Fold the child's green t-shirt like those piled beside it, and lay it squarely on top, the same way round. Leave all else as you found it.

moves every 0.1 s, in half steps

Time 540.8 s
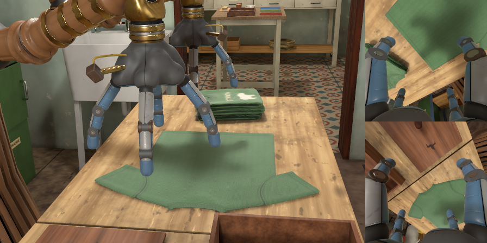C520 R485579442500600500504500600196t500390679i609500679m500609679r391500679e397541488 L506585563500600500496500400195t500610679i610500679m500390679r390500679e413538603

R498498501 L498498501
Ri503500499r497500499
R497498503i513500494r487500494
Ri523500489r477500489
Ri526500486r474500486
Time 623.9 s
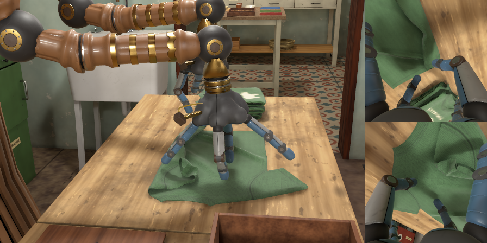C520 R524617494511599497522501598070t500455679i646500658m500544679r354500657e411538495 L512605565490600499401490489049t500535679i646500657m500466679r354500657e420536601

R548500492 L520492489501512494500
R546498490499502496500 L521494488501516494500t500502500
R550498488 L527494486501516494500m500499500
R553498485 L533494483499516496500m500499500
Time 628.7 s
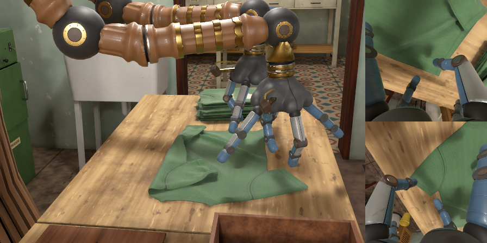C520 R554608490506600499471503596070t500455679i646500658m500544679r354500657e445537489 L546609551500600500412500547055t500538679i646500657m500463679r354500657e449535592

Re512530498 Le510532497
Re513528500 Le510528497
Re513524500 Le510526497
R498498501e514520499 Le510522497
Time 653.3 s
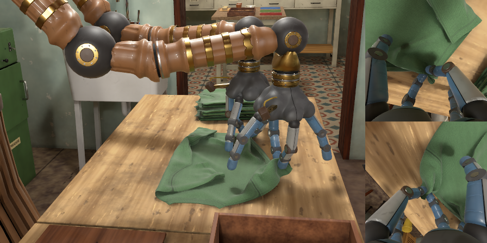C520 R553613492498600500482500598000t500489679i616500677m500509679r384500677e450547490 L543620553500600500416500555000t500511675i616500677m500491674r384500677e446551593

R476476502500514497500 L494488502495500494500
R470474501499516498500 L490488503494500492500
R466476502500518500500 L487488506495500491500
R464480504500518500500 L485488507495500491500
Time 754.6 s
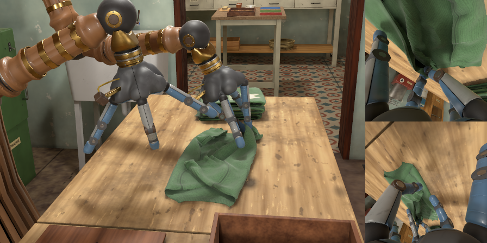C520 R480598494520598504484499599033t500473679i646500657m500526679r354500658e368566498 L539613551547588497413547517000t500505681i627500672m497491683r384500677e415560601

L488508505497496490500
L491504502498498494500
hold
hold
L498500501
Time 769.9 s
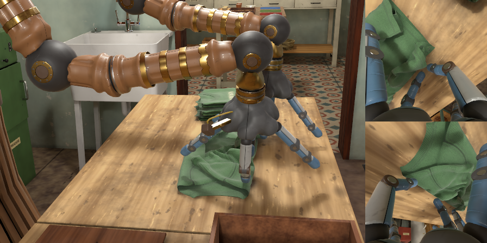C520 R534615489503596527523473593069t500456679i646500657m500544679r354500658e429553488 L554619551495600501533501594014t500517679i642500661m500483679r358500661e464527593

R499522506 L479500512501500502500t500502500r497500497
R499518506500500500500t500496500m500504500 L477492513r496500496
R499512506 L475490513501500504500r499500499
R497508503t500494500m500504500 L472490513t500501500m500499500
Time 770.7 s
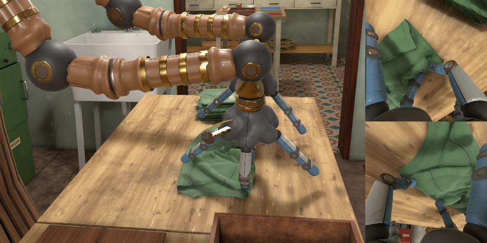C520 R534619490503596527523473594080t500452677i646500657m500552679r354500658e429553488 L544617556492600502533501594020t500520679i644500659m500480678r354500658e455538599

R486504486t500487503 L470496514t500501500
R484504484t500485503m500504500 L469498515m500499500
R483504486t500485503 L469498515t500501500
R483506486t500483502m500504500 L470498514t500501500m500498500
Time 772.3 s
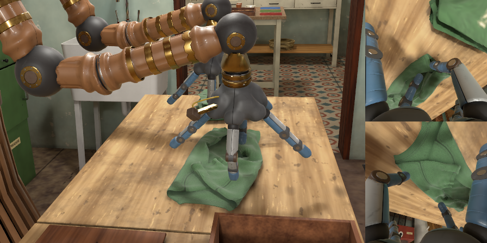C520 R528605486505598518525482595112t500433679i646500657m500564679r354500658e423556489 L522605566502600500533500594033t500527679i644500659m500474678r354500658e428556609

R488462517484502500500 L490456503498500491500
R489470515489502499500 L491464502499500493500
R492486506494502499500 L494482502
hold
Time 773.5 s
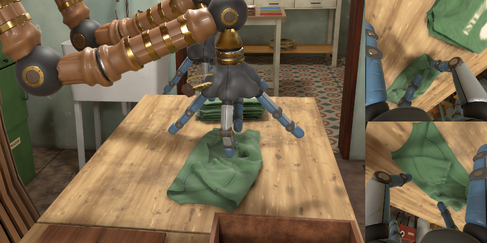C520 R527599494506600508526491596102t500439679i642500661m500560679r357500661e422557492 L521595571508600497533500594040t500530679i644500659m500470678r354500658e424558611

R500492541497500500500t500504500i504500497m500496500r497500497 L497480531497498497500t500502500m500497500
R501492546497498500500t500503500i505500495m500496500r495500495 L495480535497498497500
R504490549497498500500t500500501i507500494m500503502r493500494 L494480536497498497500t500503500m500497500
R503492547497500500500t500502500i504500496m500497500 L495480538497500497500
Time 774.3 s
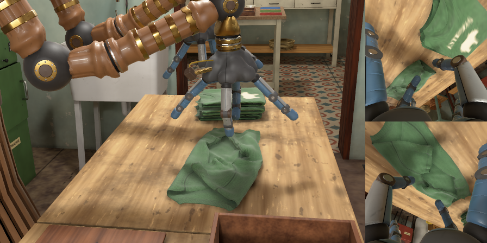C520 R528597515506600503525496597078t500450678i644500659m500547678r356500660e425555498 L520586588513599491531504595053t500537679i644500659m500464678r354500658e418560616

R500496554497500500500t500506499i499500501m500492498r500500499 L500482544497498497500t500503500
R500500554497500500500t500499501i503500498m500502502r498500498 L498484545496498498500t500504500m500496500
R502502553t500502500i501500499m500497500 L500486547496498498500
R502500553t500510497i495500504m500486496r499500499 L501484546496498498500t500504500m500495500
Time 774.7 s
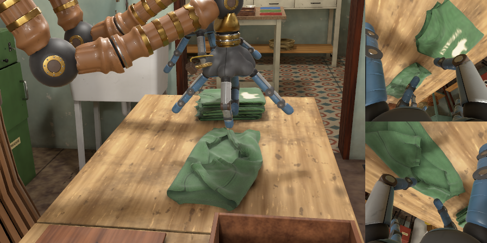C520 R529597527506600501525498597071t500453678i645500658m500544678r358500661e427554502 L520583598515598488530507595061t500541679i644500659m500460678r354500658e417560618

R500498554500498500500t500503501i501500499m500498501r496500496 L502484543496496498500
R498498551t500498501i502500498m500502501 L503484542496496498500t500505500m500495500
R498498548t500502500i499500501m500496500r497500497 L506486539496498498500t500503500
R498500545499500498500t500501501i501500499m500501501r495500495 L509488539497498497500t500505500m500495500
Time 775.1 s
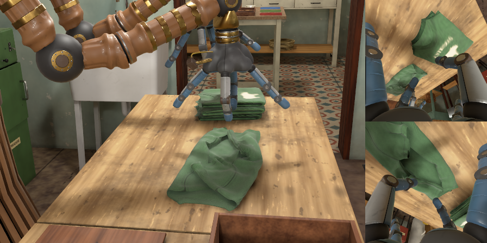C520 R529597538505600500524498597062t500457678i644500659m500539678r360500663e429552506 L522579607517597485528510596071t500546679i644500659m500454678r354500658e418560621

R500500544t500502499i501500500m500497499r495500495 L511490538497496497500t500503500
R502498543t500509497i496500503m500487495r497500498 L512490537496496498500t500504500m500495500
R500496541500498500500t500503501i501500499m500501501r494500495 L511490535496498498500t500503500
R501498536t500502500i499500500m500497500r496500496 L508492532t500504500m500496500
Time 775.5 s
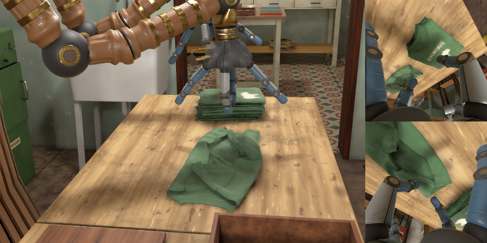C520 R530597547506600499524499597047t500464676i643500660m500531675r359500662e432551509 L524578615519597483526512596080t500550679i644500659m500450678r354500658e420559623

R500498531t500497502i504500497m500507503r496500497 L506492529499498498500t500503500
R499498527500500500500t500499501 L505492525496498498500t500503500m500497500
R499498524 L504492520
R500498516 L502494512
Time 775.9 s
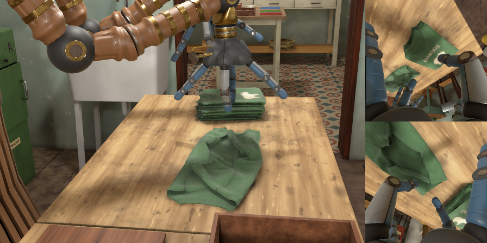C520 R530597555505600499523500597055t500462679i647500657m500537678r355500658e434549512 L526576622520596481525514596088t500554679i644500659m500446679r354500658e421558625

R498498504500500500500
hold
hold
hold
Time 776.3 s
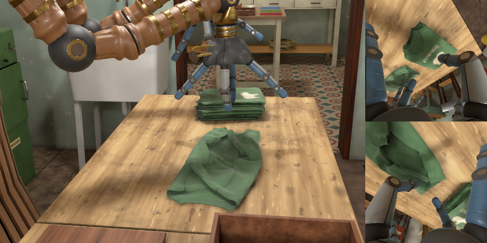C520 R530597556505600499523500597056t500462679i647500657m500537678r354500658e434549512 L527576622520596481525514596089t500554679i644500659m500446679r354500658e421558625

L497498500
R499500496 L497498500500498500500
R498500494 L497498497
hold
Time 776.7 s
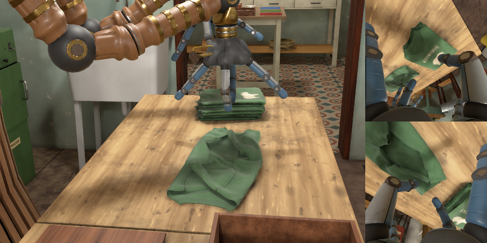C520 R530597555505600499523500597056t500462679i646500657m500537678r354500658e434549512 L526576622520596481524514596089t500554679i644500659m500446679r354500658e421558625

hold
R499498498
hold
R497506500
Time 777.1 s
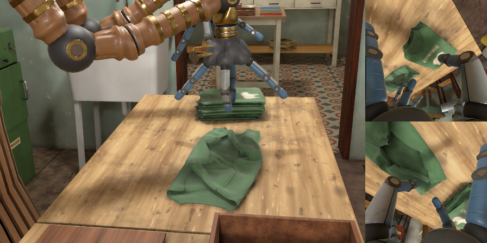C520 R531597555505600499523500597056t500462679i647500657m500537678r354500658e434549512 L526576622520596481524514596089t500554679i644500659m500446679r354500658e421558625

R498518501498500501500
R498528504500502503500t500499500m500501500
R502534506500504503500
R502538506500504503500t500498500m500502500
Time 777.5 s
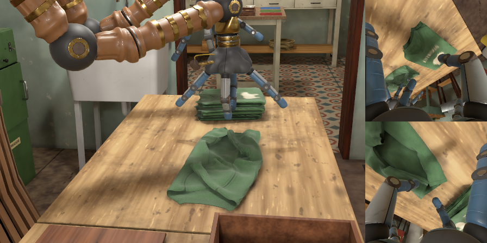C520 R531605557503600498525502597057t500461679i646500657m500538678r354500658e435548513 L526576622520596481524514596089t500554679i644500659m500446679r354500658e421558625

R501540504500502503500t500499500
R503540503500502503500t500499500m500502500
R503538503500504503500t500499500
R501534502
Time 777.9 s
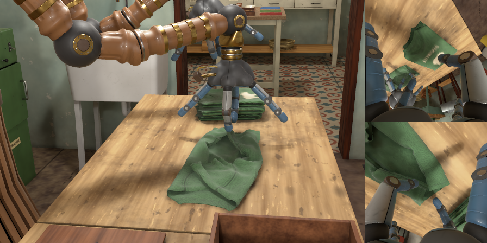C520 R532614558499600497527503596060t500460679i646500657m500540678r354500658e437546514 L526576622520596481524514596089t500554679i644500659m500446679r354500658e421558625

R498532501500502500500t500499500m500501500
R497530500
R497526497
R496520495t500499500m500501500
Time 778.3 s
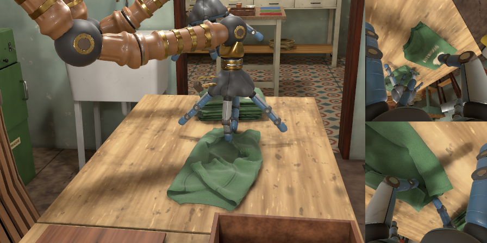C520 R532621558499600497528503596062t500459679i646500657m500541679r354500658e438546515 L526576622520596481524514596089t500554679i644500659m500446679r354500658e421558625

R496516498
R496510498
hold
Rm500502502
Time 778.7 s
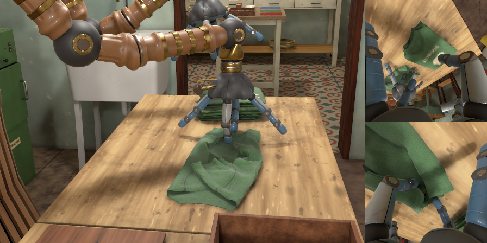C520 R532622558500600497528503596062t500459679i646500657m500540678r354500658e437546515 L526576622520596481524514596089t500554679i644500659m500446679r354500658e421558625

hold
Rm500503502
R496506495t500501500m500502501
R495506494t500508497i498500502m500490497r503500503
R495506491t500517493i494500505m500478491r508500506
R494506489t500524488i491500508m500467483
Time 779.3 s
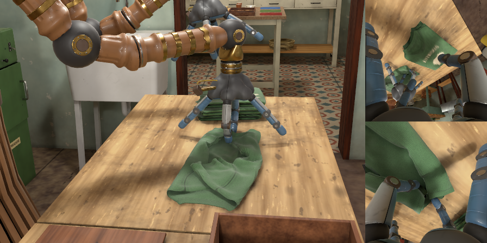C520 R531622558500600497528502596052t500464677i645500658m500535676r356500659e437547514 L526576622520596481524514596089t500554679i644500659m500446679r354500658e421558625

R495502491t500520491i492500507m500473486r508500506
R496498493t500512495i492500506m500484492r508500506
R495498494t500506500i492500506m500494500r508500505
R495498494t500503501i494500504m500498503r508500505
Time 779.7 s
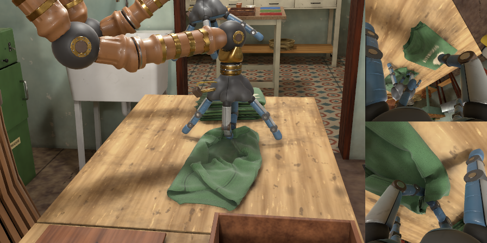C520 R531623556500600497528503596001t500485669i631500669m500506663r368500668e436547514 L526576622520596481524514596089t500554679i644500659m500446679r354500658e421558625

R496498493t500505501m500499504r508500505
R499498493t500503502i499500500m500502506r508500505
R498498491t500501502i505500497m500503505r504500502
R497498490t500496503i506500496m500509507r492500495
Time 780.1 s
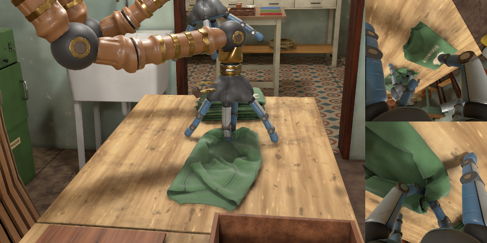C520 R531623555500600497528503596002t500486673i625500674m500508669r376500673e436548513 L526576622520596481524514596089t500554679i644500659m500446679r354500658e421558625

R495500491t500492504i514500490m500514508r484500489
R495498491t500491505i519500485m500515508r484500489
R495500491t500495504m500510507r488500491
R496502493t500497503m500509506r493500495
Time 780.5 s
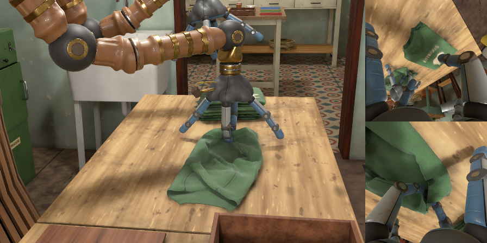C520 R530622553500600497528503596018t500481677i641500662m501518676r360500662e435548512 L526576622520596481524514596089t500554679i644500659m500446679r354500658e421558625

R495504494t500497502i505500496m499508505r495500496
Rt500496501i504500496m499509504r496500497
Ri502500498m499509505
hold
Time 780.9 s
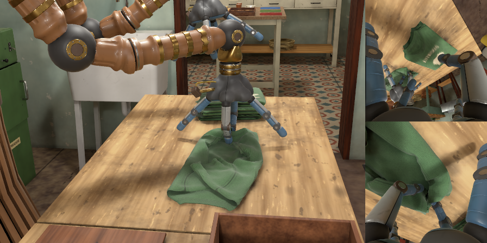C520 R530622553500600497528503596021t500479678i645500658m501519678r354500657e435549512 L526576622520596481524514596089t500554679i644500659m500446679r354500658e421558625

Rm498509505
Rt500499501m498510505
hold
R495508497t500503501m499502502
R495508494t500507497i497500503m499490495r503500502
R494508492t500515491i493500506m499477486r506500505
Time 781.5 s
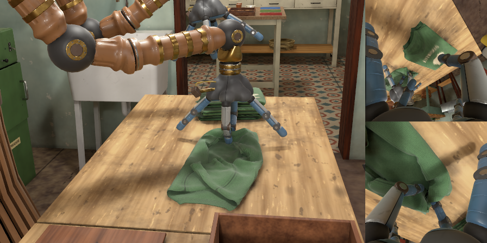C520 R530622552500600497528503596017t500481678i646500658m500517677r355500658e435549512 L526576622520596481524514596089t500554679i644500659m500446679r354500658e421558625

R494506492t500522485i493500506m500467477r508500506
R494502492t500517489i492500506m500475482r508500506
R496500493i492500506m500478484r508500506
R498500494i492500506r508500505
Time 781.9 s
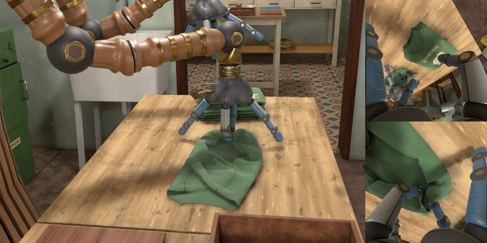C520 R530623551500600497528503596000t500487674i636500666m500507672r364500665e434549511 L526576622520596481524514596089t500554679i644500659m500446679r354500658e421558625

Ri492500505r508500505
R497500497i492500505r508500505
Ri492500505r508500505
Ri492500504r508500504
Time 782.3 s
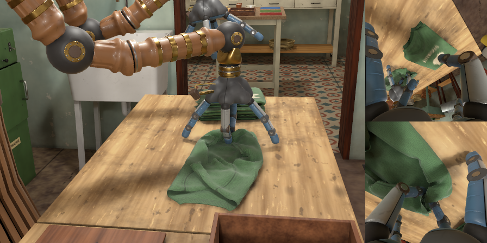C520 R530623551500600497528503596000t500487674i626500672m500507672r374500671e434549511 L526576622520596481524514596089t500554679i644500659m500446679r354500658e421558625

Rr508500504
Ri496500502r507500504
Ri495500502
Rr504500502
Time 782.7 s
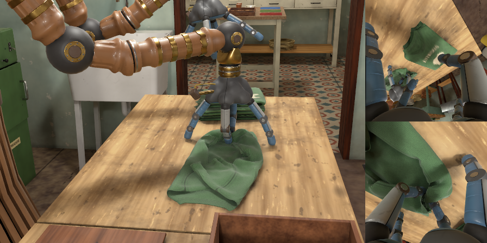C520 R530623550500600497528503596000t500487674i619500676m500507672r382500676e434549511 L526576622520596481524514596089t500554679i644500659m500446679r354500658e421558625

R497498497r502500501
R496488495504500499500
R495476494509500498500
R496468493510500497500
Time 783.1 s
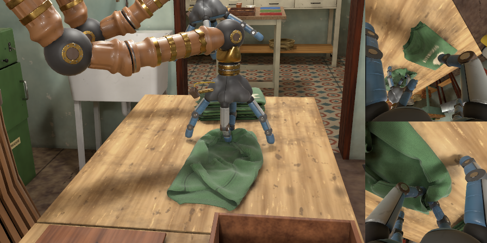C520 R529620550500600500528500596000t500487674i616500677m500507672r384500677e432550510 L527576622520596481524514596089t500554679i644500659m500446679r354500658e421558625

R495466488510500497500
R494466487512500498500
R497466487514500499500
R497466484514500499500
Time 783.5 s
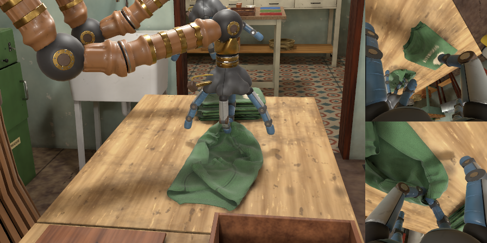C520 R529614548502600507528492596000t500487674i616500677m500507672r384500677e429553507 L526576622520596481524514596089t500554679i644500659m500446679r354500658e421558625

R496468483513500497500
R494472484513500497500
R494476484513500497500
R496478485512500498500
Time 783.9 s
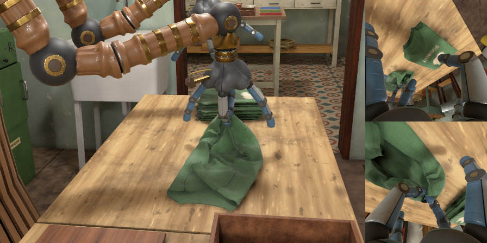C520 R528607545505598519527480594000t500487674i616500677m500507672r384500677e425555504 L526576622520596481524514596089t500554679i644500659m500446679r354500658e421558625

R497482487509500498500
R497490490
R496498495503500500500
R497500500
